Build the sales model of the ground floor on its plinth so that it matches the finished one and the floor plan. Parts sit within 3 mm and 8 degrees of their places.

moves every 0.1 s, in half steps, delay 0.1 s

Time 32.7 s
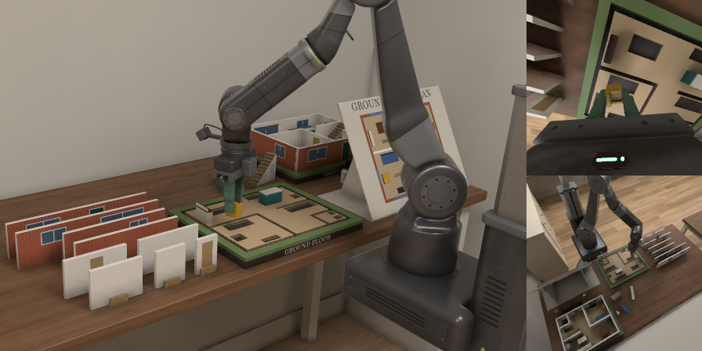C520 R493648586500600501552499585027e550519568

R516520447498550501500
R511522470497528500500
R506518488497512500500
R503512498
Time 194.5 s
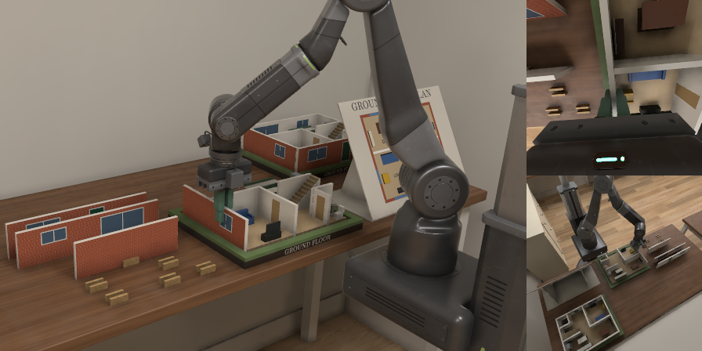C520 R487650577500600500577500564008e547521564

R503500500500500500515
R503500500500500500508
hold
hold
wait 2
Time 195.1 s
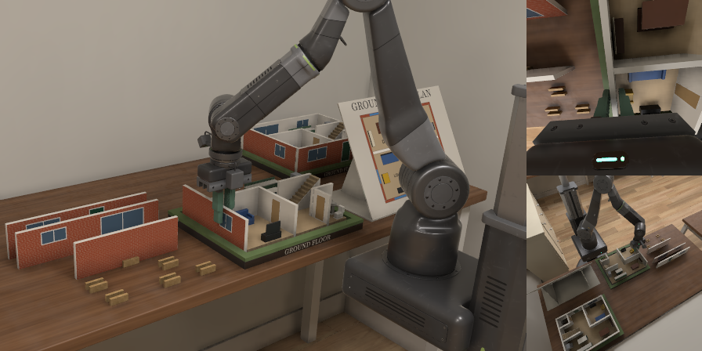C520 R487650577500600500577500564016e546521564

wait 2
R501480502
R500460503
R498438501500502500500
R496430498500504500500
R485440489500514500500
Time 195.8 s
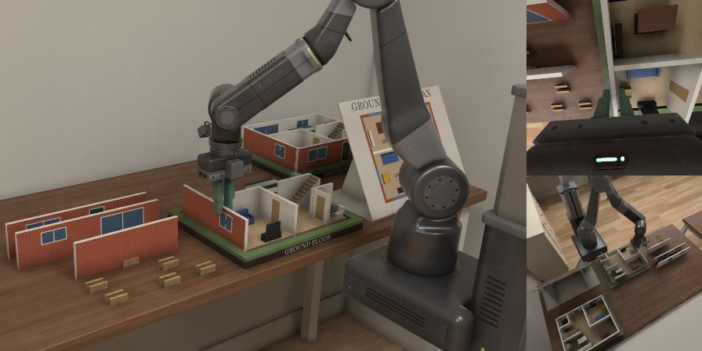C520 R487643577500600500578500563016e552519564

R467460482500530500508
R442478468500550500500
R420488454500568500500
R404494445500578500500
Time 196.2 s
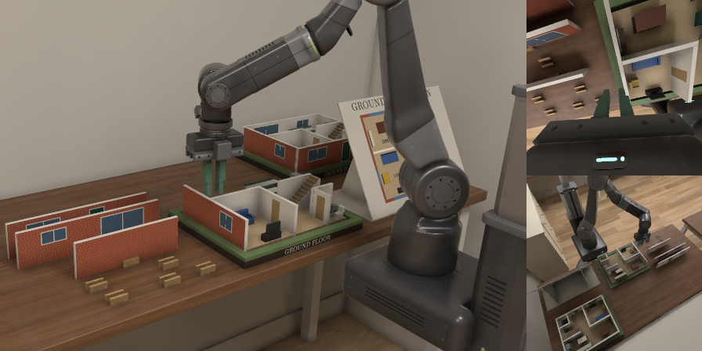C520 R480633573500600500589500545016e553519563

R399500442500582500500
R402506442500582500500
R404512445500582503500
R407518449500582503500
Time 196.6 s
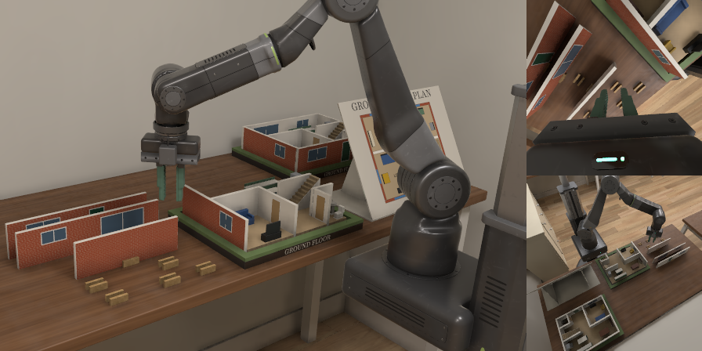C520 R458633560501600501599499487024e538527557

R411524451498578501500
R423526457498566501500
R440526467501554502500
R460522479501536502500
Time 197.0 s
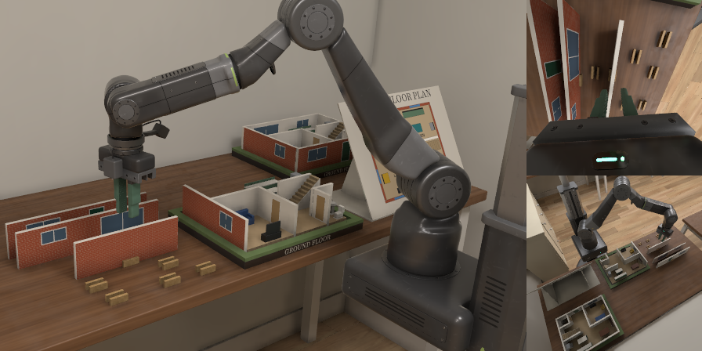C520 R439638550501600500577499436024e523539551

R478518486500520503500
R493508493
hold
R503498500500500500500
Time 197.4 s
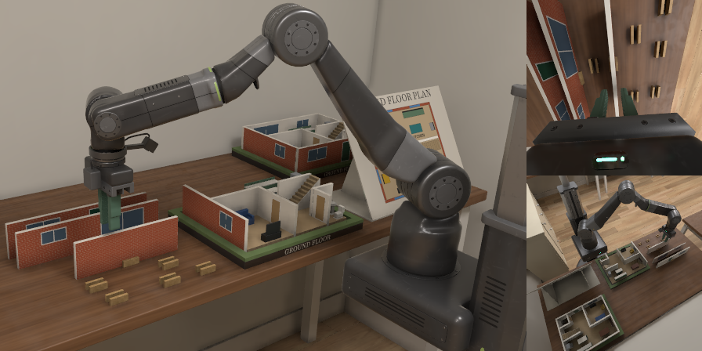C520 R433642547500600500564500423024e517545549

hold
hold
R503514500
R503530500
R500546500
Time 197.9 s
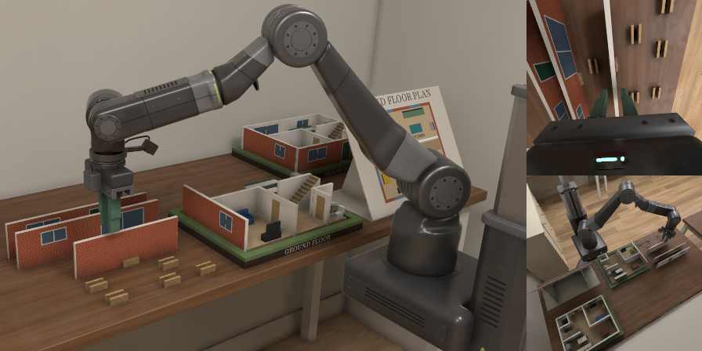C520 R433645547500600500564500423024e517545549

R500552500
R502544499
R502524499
R502508499
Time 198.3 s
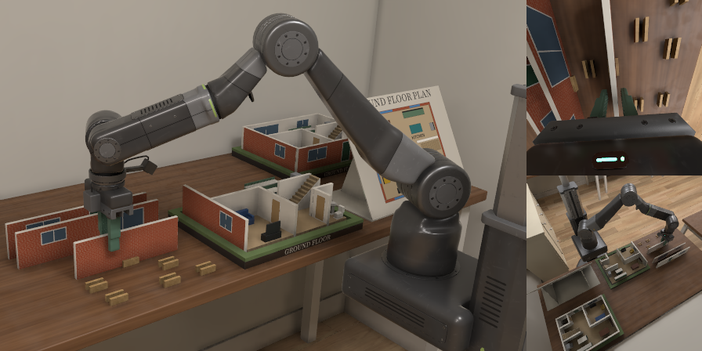C520 R433654546501600500564500423024e514549548

hold
R502498499
R503498500500502500476
hold
R503498500
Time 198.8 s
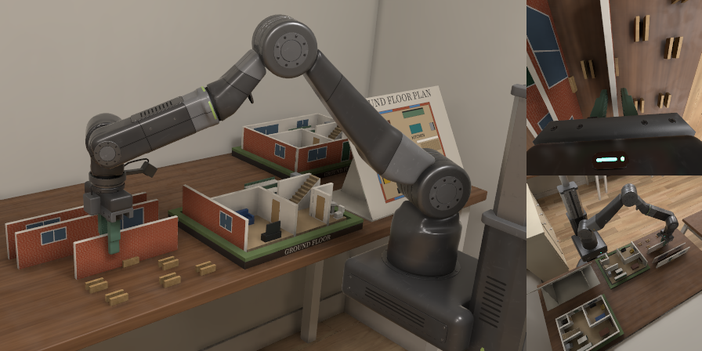C520 R433655546501600500564500423024e513550548

hold
hold
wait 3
R504478502
R506454505498498501500
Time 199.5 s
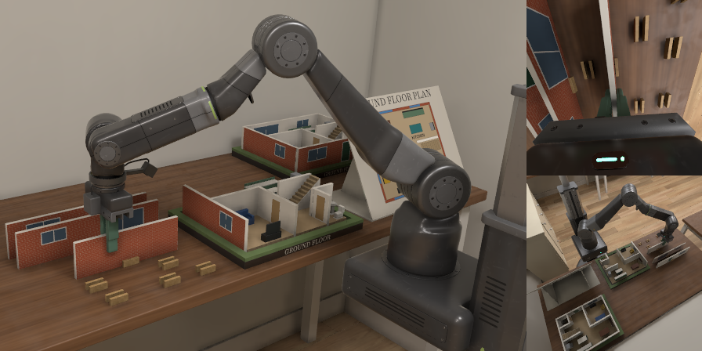C520 R433655546501600500563500423008e513550548

R521436512498492501500
R537428520500486500500
R558420532502480499500
R573420544502474499500
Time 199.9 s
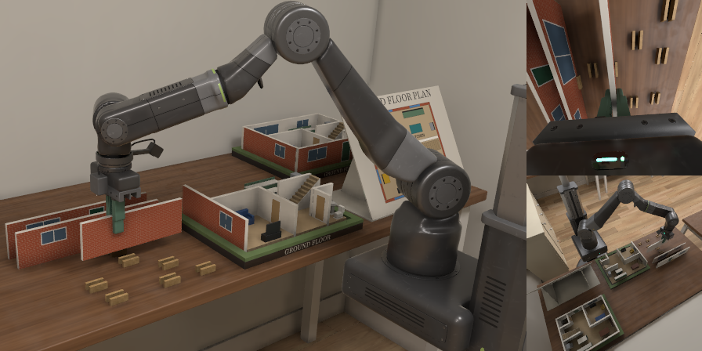C520 R437643549500600500568500426008e520542550

R575432550500472500500
R572448552500472500500
R581470558502468499500
R595484565502464499500
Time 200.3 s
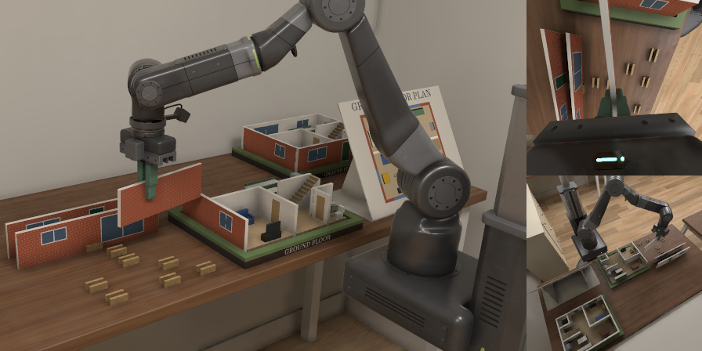C520 R452629559499600500581500441008e535529556

R602488567502462499500
R602486567502462499500
R602488567502462499500
R603490569502460499500
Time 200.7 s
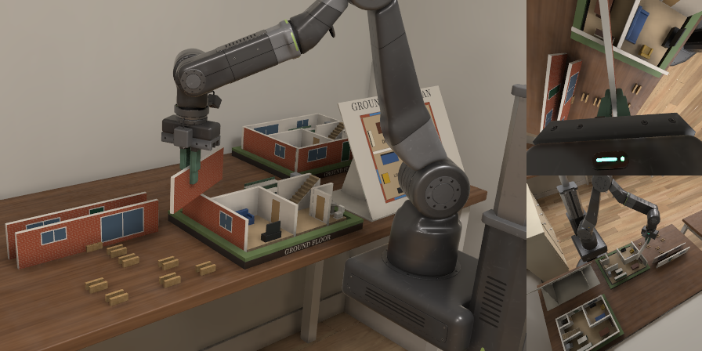C520 R472626573499600500594501466008e551519563

R603492569502460499500
R602494570502462499500
R598492572502462499500
R597492573502462499500
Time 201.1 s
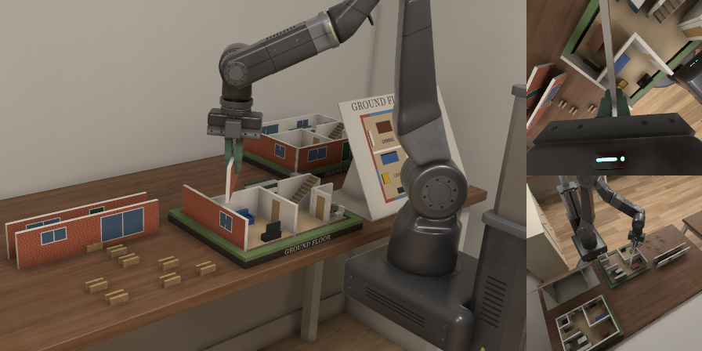C520 R494625587499600501600501494008e568513567

R600492574502460499500
R604492576502460499500
R602488574502462499500
R600488571500462497500
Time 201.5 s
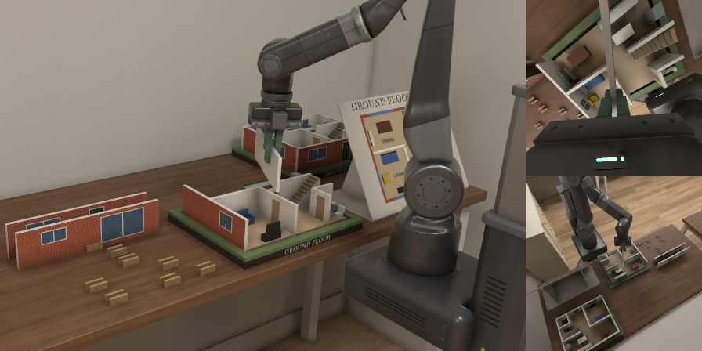C520 R515624603499600501597501524008e583511569

R602490567502462496500
R603494564503462498500
R588498555502466499500
R568504547502472499500
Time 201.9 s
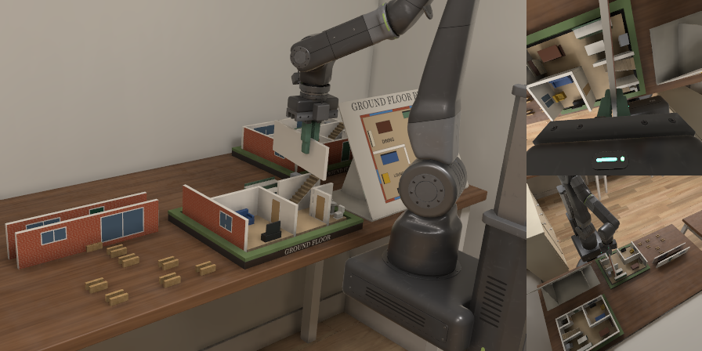C520 R537622617499600501586500550008e594510567

R544520535502480499500
R526540523502488499500
R514568512
R507586507
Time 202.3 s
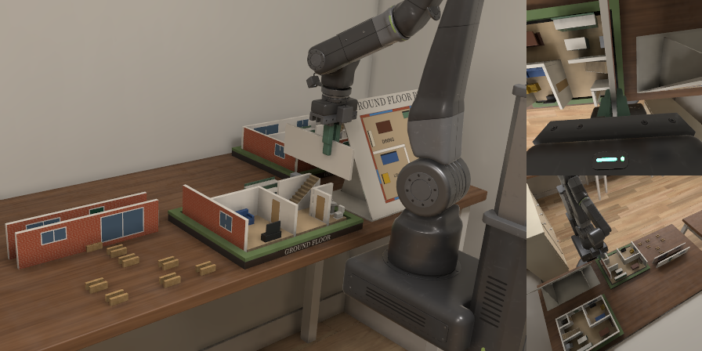C520 R548626625499600501577500564008e593510567

R504578502
R503558500
R502536499
R500520500
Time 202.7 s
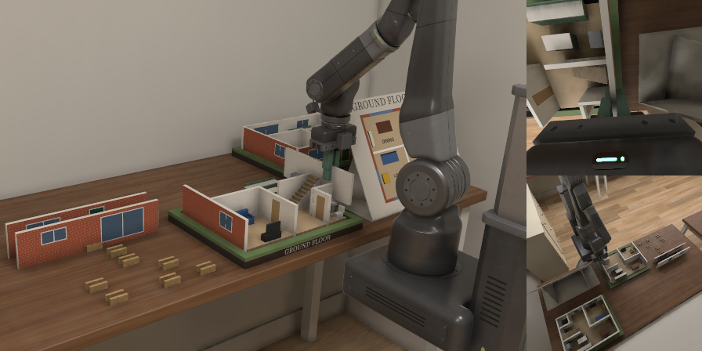C520 R549642625500600501577500564008e582511577

R500510500
R500508500
hold
hold
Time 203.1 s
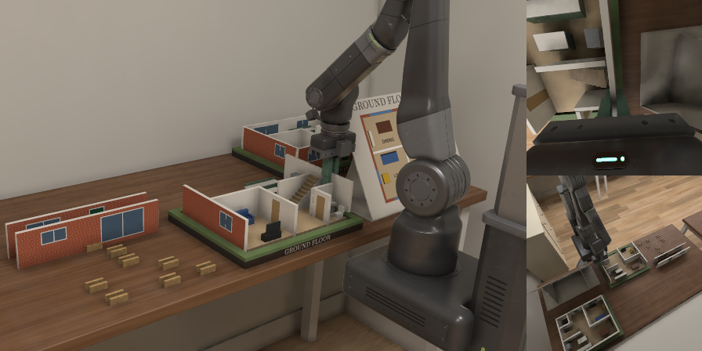C520 R549646626500600501577500564008e579512580

hold
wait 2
R499500498
hold
hold
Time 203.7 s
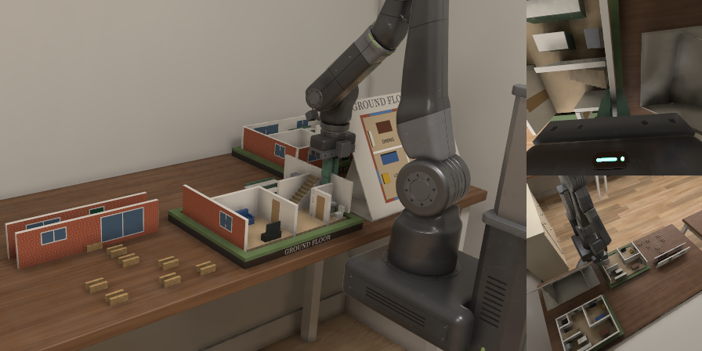C520 R549646625499600501577500564008e578512580

hold
R500500500
R499502498501498502500
R498502497
R499502496
R499504498
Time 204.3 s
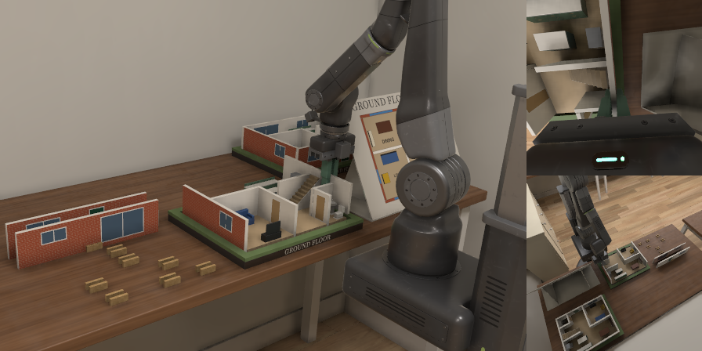C520 R549647625499600501577500564008e578512580

R500508500
R500512500
R499512498
R499512498
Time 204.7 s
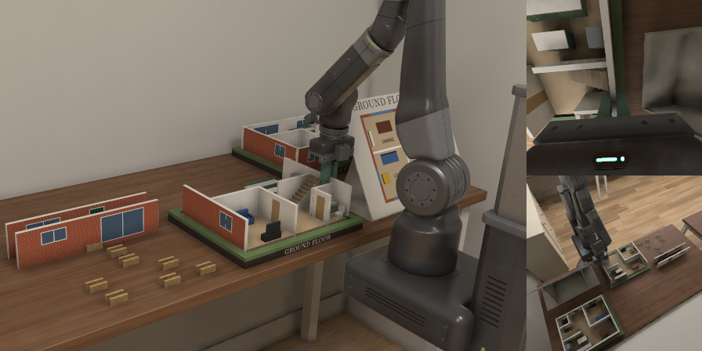C520 R548648625499600501577500564008e576513581

R502512499500500500500
R503510500
R501506502
hold
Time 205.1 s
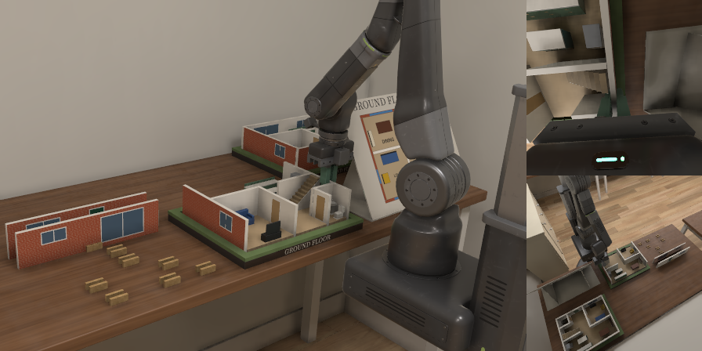C520 R548651625499600501577500564008e574513583

hold
R500500500500500500500
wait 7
R500500500500500500515
R502500499500500500508
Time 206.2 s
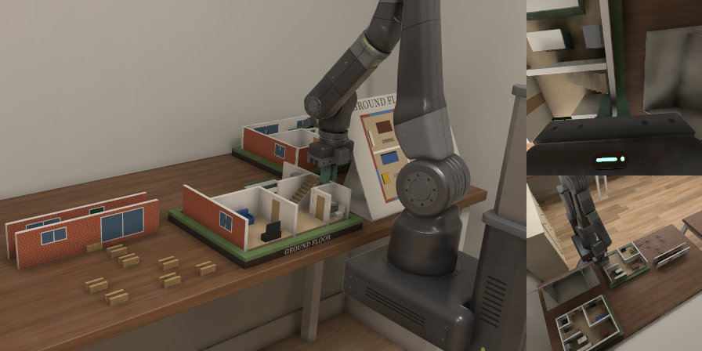C520 R548651625499600501577500564008e574513583

R502502499
hold
hold
hold
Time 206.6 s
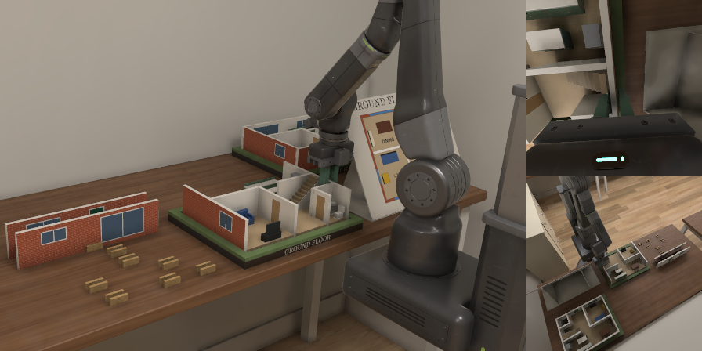C520 R548651625499600501577500564016e574513583

R502478499
R500452497
R499432498
R493426497500496500500
R475438489499490498500
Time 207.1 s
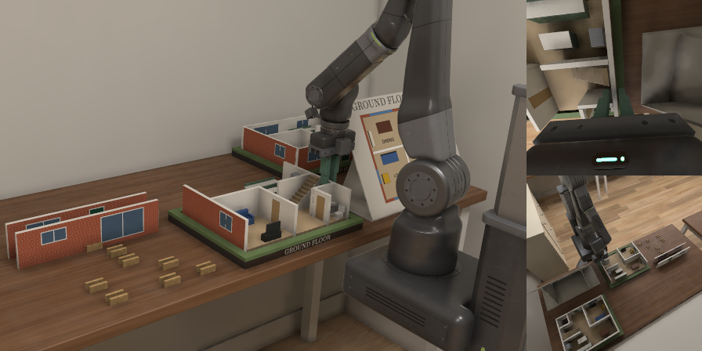C520 R548642625499600501577500564016e582511577

R450458479499482498508
R421478465500470500500
R400488453500460500500
R391492450500456500500
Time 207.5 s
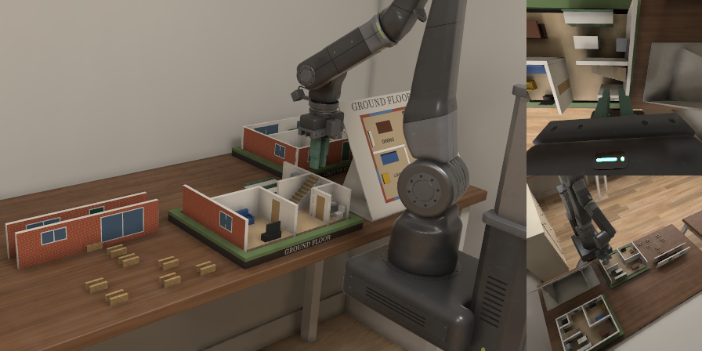C520 R538632620499600501567500574023e586511572

R387494453500454500500
R387498455500454500500
R387502455498454501500
R383504453498454501500
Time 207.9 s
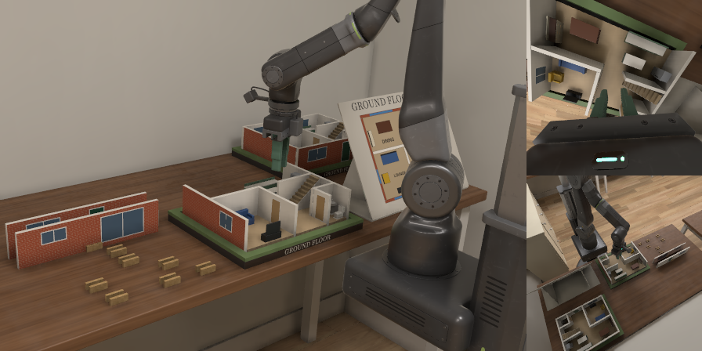C520 R515631610500600502539498592024e575512573

R380506453498454501500
R381504450500454500500
R383504451500454500500
R384506455498456501500
